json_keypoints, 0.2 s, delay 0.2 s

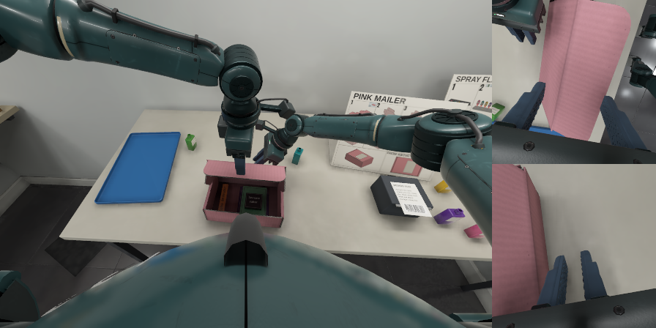R 553 -38 74, 7 54 -84, 100 -9 3, 18. L 414 7 256, 10 -1 -99, -99 11 -10, 70. Base. Head 0 50. Camera 107 0 594, 64 0 -77, 0 -100 0
{"right": {"points": [544.5, -102.7, 174.9, 533.8, -36.5, 73.4, 572.0, -39.8, 74.5]}, "left": {"points": [401.2, 8.4, 375.3, 369.5, 12.4, 251.2, 458.1, 2.3, 260.6]}, "base": [0.0, 0.0, 0.000], "head": [0.000, 0.872]}

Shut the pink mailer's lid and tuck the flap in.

{"right": {"points": [544.3, -102.7, 175.1, 533.6, -36.5, 73.7, 571.8, -39.8, 74.8]}, "left": {"points": [405.8, 7.9, 371.5, 373.5, 11.8, 247.5, 462.2, 1.6, 256.6]}, "base": [0.0, 0.1, 0.000], "head": [0.002, 0.872]}
